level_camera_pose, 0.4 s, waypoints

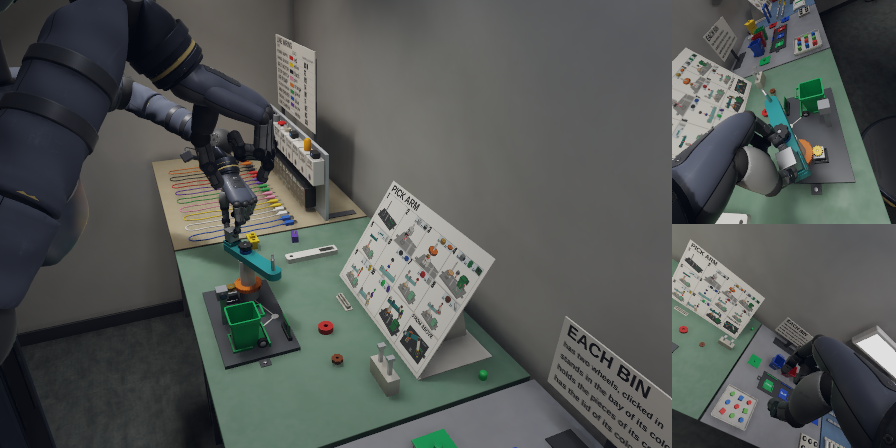R -111 231 561, 0 100 0, 93 0 37, 23, tips 14 21 124, 15 74 125, 6 43 74, -10 40 66, -21 39 59. L -254 609 1120, -15 98 -14, -69 0 72, 10, tips 15 -31 124, 15 -66 125, 7 -45 63, -10 -43 56, -22 -42 51. Base. Camera 788, 1 47 88, 100 -1 0
R472558390500600500593500537023t500500500i500500500m500500500r500500500l500500500 L436652530485598486431500572010t500500500i500500500m500500500r500500500l500500500 B500500500

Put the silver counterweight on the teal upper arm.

Rm500500499 L437654530485598486431500572000t502483495i502517495l501501501
